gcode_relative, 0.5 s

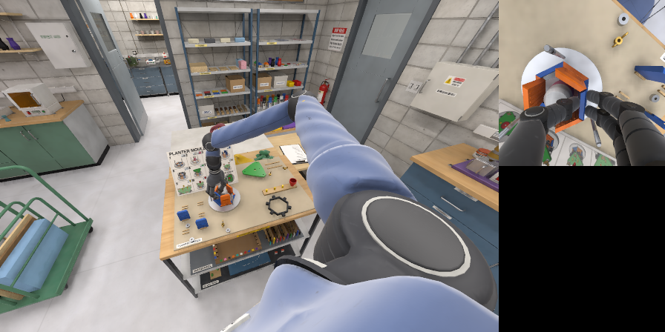R 739 -354 969, 0 5 -100, -13 99 5, 7, tips 0 -14 177, 15 16 178, -15 16 178. Base. Camera 121 -65 1755, 57 -50 -65, -66 -75 0

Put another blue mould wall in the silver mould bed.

G91 G1 X0.0 Y-0.2 Z9.9 A0.0 B0.0 C0.0 S11.4
M100 (thumb) 0.0 -3.1 0.1
M100 (index) 0.0 0.0 0.3
M100 (middle) 0.0 1.3 0.2
